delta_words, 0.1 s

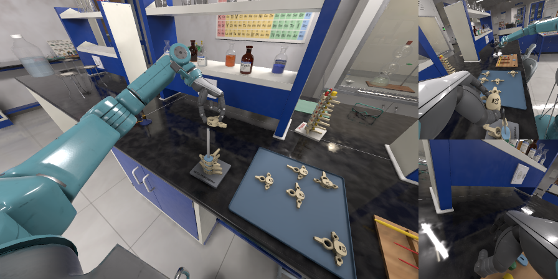R 770 451 135, 1 90 43, 100 0 -1, 29, tips 16 17 107, 16 77 108, 6 43 74. L 11 251 414, 2 86 -50, -100 0 -5, 20, tips 15 -22 124, 15 -71 125, 7 -44 63. Base. Head 23 40. Camera 527, 0 64 77, 100 0 0

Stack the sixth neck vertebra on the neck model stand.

R right 0 open 1t500500500i500500500m500500500 L left 7 near 8 tipaway 1 close 15t501491499i501510498m500500500 B500500500
